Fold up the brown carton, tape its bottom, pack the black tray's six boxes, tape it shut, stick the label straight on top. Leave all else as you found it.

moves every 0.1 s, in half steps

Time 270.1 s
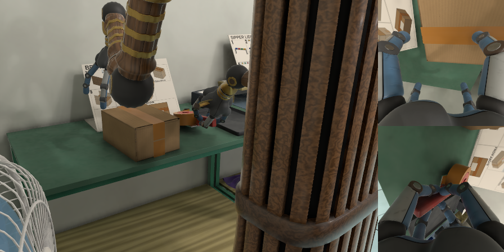C519 R514604569462573557520446582012t500482676i510498671m479515671r472503678e623544465 L430574548491599511599510488190t500604679i604500679m500395679r395500679e465543448

R506538499498494506500t501514491i484513489r537487474
R506534499498494506500t501515491
R503528500t501515491m517486493
R501522498t501515490r538487474
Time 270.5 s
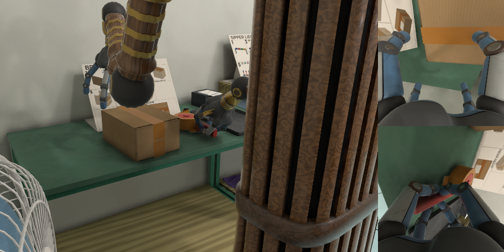C519 R515612570457571556519446582013t500482676i510497671m480515671r472503678e624543465 L430574548491599511599510488190t500604679i604500679m500395679r395500679e465543448

R500514497t501515490i484513489m517486493
R501510496
hold
R501508498
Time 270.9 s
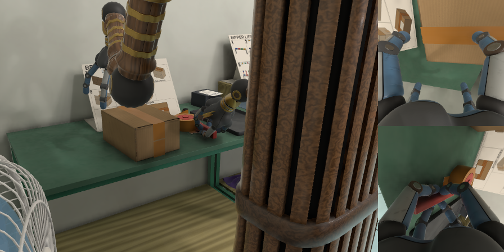C519 R515614570456570556519446582013t500482676i511497671m481516671r473504678e624543465 L430573548491599511599510488190t500604679i604500679m500395679r395500679e465543448

hold
hold
R501500498500500500500t501515491m517485494r538486473
hold
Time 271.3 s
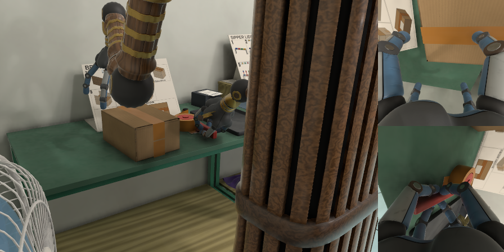C519 R515614570457570557519445581013t500482676i511497671m481515671r473504678e624544465 L430574548491599511599510488190t500604679i604500679m500395679r395500679e465543448

hold
L501498498
R501498498500500500500
hold
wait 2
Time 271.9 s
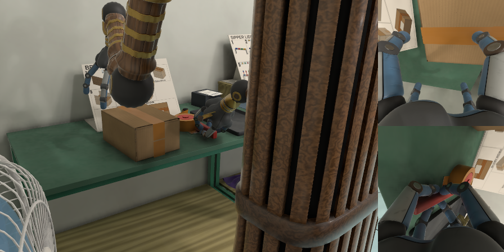C519 R515614570457569558519444581013t500482676i511497671m481515672r473504678e624543464 L430574548491599511599510488190t500604679i604500679m500395679r395500679e465543448

R500502497494498501500t501513492i486511491m515488495r534489478 L498500499500498500500t500497500i498500500m500502500r502500500
R500506497492498501500t500506497i494504497m504495498r515496493 L497500497t500491500i493500500m500508500r507500500
R500504497t500499500i500500501m500500501r500499500 L497500497500498500500t500487500i488500500m500512500r512500500
R500500497i501500500m500501500r499499500 L497500497i488500500m500512500r512500500
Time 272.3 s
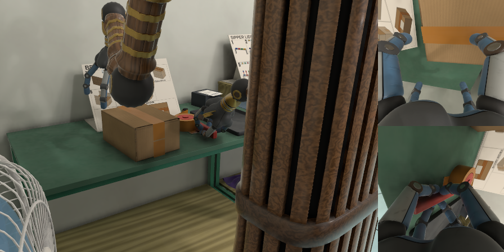C519 R515614570456571556519447582015t500482677i512497672m480517672r472505678e624543465 L429574548491599511599510489174t500596679i598500679m500403679r402500679e464543448

R501490498t500498500i502501500m501501500r499499500 L497500497500498500500t500494500i489500500m500512500r511500500
R503478497t500498499i502501499m501502499r499499499 Lt500496500i488500500m500512500r512500500
R501458496t500495499i506501500m502504500r497499499 L501498498t500496500i488500500m500512500r512500500
R503438497t500485501i518502504m508515504r490497500 Lt500494500i488500500m500512500r512500500
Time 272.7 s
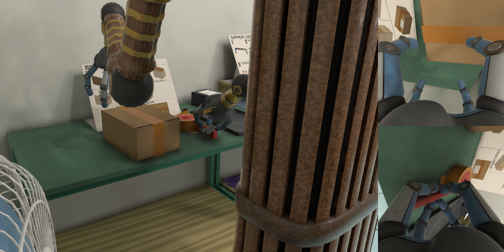C519 R515609570456571555518447583021t500478676i514497672m480519672r468504678e625543465 L429574548491599511599510490152t500589679i583500679m500417679r416500679e464543448

R498426509498500499500t500479502i525502506m512523506r482496500 Lt500493500i488500500m500512500r512500500
R493424528497500497500t500482502i523502506m511521506r485497501 Lt500491500i488500500m500512500r512500500
R489436558493500497500i515502503m511513503r492498500 Lt500491500i488500500m500512500r512500500
R486452587489500494500i508501502m508506502r500499501 Lt500491500i488500500m500512500r512500500
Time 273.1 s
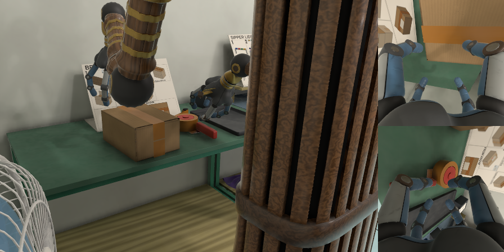C519 R514594576457573552517450585064t500457679i539499678m493541678r453500679e621545469 L429574548491599511599510490128t500579679i570500679m500431679r430500679e464543448

R487466602488500493500i504501501m506503501r503500500 Lt500491500i488500500m500512500r512500500
R490476608486500491500 Lt500490500i488500500m500512500r512500500
R494480609486500491500r502500500 Lt500489500i488500500m500512500r512500500
R497482608488500493500i501500500 Lt500488500i488500500m500512500r512500500
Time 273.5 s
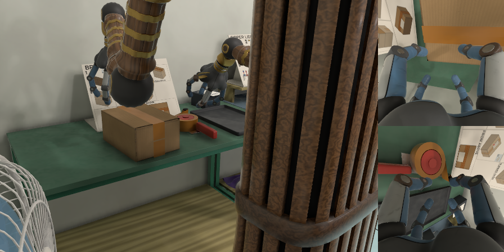C519 R512589597461580545514457589067t500456679i543500679m499543679r455500679e598552485 L429574548491599511599510490106t500569679i558500679m500443679r442500679e464543448

R513490605 Lt500488500i488500500m500512500r512500500
R532498600500500500500m501500500 Lt500488500i488500500m500512500r512500500
R549506596505500504500 Lt500488500i487500500m500512500r513500500
R560512592509500508500 Lt500488500i487500500m500512500r513500500
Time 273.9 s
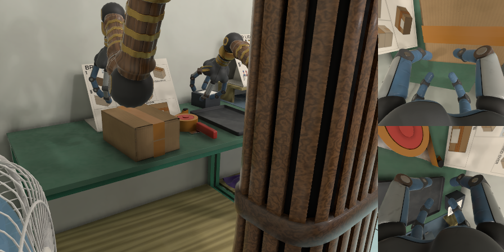C519 R518588624461582542513460591067t500456679i543500679m500543679r456500679e581552498 L429574548491599511599510490074t500552679i542500679m500458679r458500679e465543448

R566518590511500509500 Lt500488500i488500500m500512500r512500500
R566518590511500509500 Lt500488500i494500500m500506500r506500500
R564518590512502510500 Lt500488500i495500500m500505500r505500500
R565518588512502510500 Lt500494500i497500499m500502499r503500499
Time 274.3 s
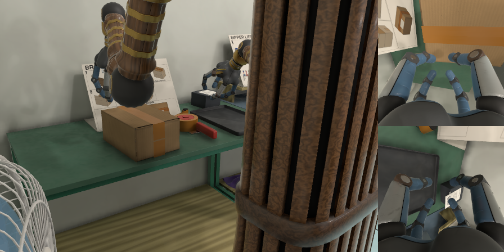C519 R531592645454575547516455588067t500456679i544500679m500543679r456500679e574550508 L429574548491599511599510490049t500537679i532500679m500468679r468500679e465543448

R565518586512500507500e466482565 Lt500495498i489500496m500511496r511500496
R561516580511500506500e467478569 Lt500497500i499500500m500501500r501500500
R545512562509502505500 Lt500497499i496500499m500503499r504500499
R533506539506502502500 Lt500492497i491500496m500509496r509500496
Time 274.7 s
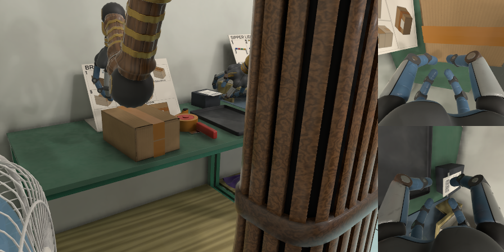C519 R544596663449569552518450584067t500456679i544500679m500543679r456500679e568546522 L429574548491599511599510490039t500532678i526500678m500473678r473500678e465543448

R519502518504502501500 Lt500499501i503500501m500497501r497500501
Lt500500502
R500498497 Lt500502502
hold
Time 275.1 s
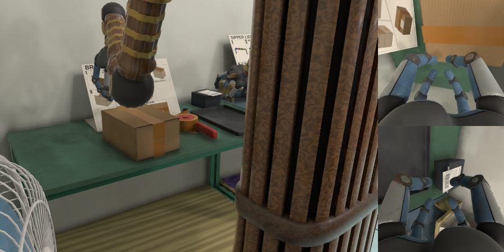C519 R546596665449567553519448583067t500456679i544500679m500543679r456500679e568545524 L429574548491599511599510490039t500530679i528500679m500471678r472500679e465543448

hold
hold
R497502500t500503500i496500500m500496500r504500500
R491508505t500509500i495500500m500495500r505500500
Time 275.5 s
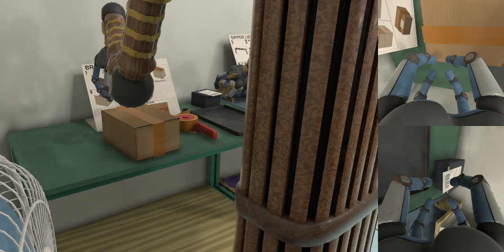C519 R546597666449568553519448583067t500456679i543500679m500543679r456500679e568545524 L429574548491599511599510490039t500529679i529500679m500470679r471500679e464543448

R484514513t500510500m500495500r505500500
R478520518t500505500i495500500m500495500r506500500
R476518520t500503500i495500500m500495500r505500500
R476512520i495500500r505500500
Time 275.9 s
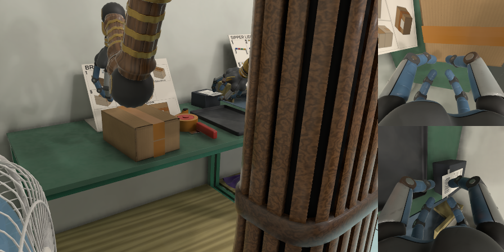C519 R541601670449567553519448583052t500465679i537500679m500537679r463500679e566543529 L429574548491599511599510490039t500529679i529500679m500470679r471500679e464543448

R478506518t500504499i496500498m500495498r505500498
R481500518t500501500i498500500m500498500r502500500
R488500511t500499500
R492498507
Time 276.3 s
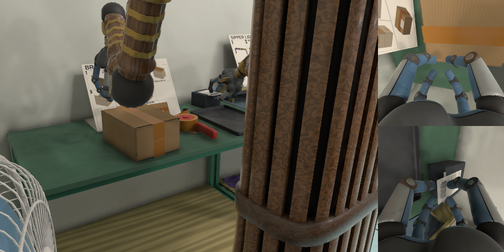C519 R537603674449567553519448583046t500468678i534500678m500533678r467500678e564540534 L429574548491599511599510490039t500529679i529500679m500470679r471500679e465543448

hold
R497496497
hold
hold
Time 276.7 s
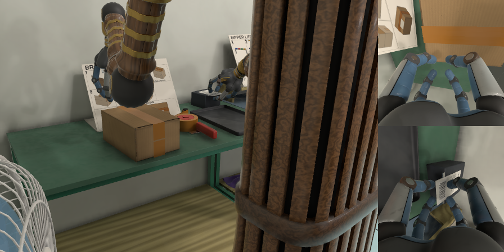C519 R536603675449568553519448583048t500466679i534500679m500534679r466500679e563540534 L429574548491599511599510490039t500529679i529500679m500470679r471500679e465543448

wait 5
Rt500504500i495500500m500495500r505500500
hold
Rt500504500i495500500m500494500r506500500
Rt500504500i495500500m500494500r506500500
